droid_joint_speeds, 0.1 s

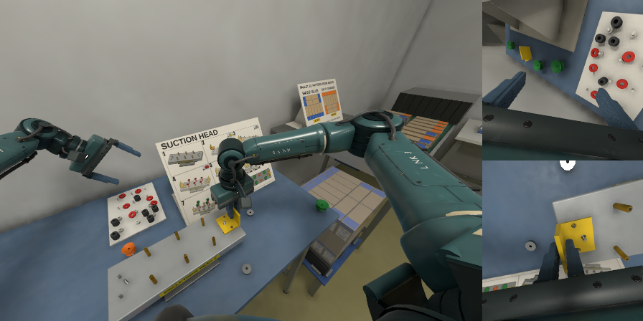R joints 96 36 -102 110 -88 80 -121, 414 -117 951, 0 0 -100, -26 97 0, 12. L joints 87 29 -81 42 -61 75 -156, 661 188 1027, 17 -62 -76, -20 74 -64, 110. Torso joints 410. Base. Head -20 34. Camera 112 -30 1356, 77 -28 -56, -34 -94 0

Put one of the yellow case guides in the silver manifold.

[0.00, 0.00, 0.00, -0.01, 0.00, 0.00, 0.00, 0.82, 0.00, -0.01, 0.00, -0.02, 0.00, 0.00, -0.01, 0.00, 0.000, 0.000, 0.000, 0.00, 0.00, 0.00]
